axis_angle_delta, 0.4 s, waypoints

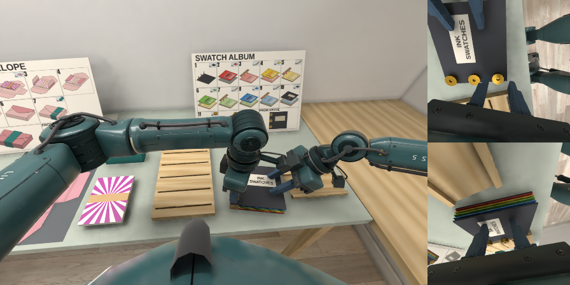R 375 -202 44, 11 57 -81, -98 18 -1, 40. L 345 -86 70, 0 1 -100, -89 45 0, 36. Base. Head -5 45. Camera 110 -7 490, 70 -6 -71, -8 -100 0

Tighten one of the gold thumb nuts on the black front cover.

right position: 0.0 0.0 -0.5; rotation: -0.89 -0.27 0.38 0.4; gripper: 4.0
left position: 0.1 0.0 -0.7; rotation: -0.24 -0.25 -0.94 0.5
base: 0.0 0.0 0.0
head: 0.1 0.0
